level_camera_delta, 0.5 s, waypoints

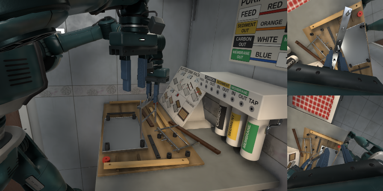R -20 106 415, 1 100 0, -71 1 -71, 38. L 39 216 629, 0 100 0, -91 0 42, 15. Base. Camera 432, 1 31 95, 100 -3 0

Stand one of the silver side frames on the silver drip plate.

R500500500500500500500 L457512480500569500485 B500500500
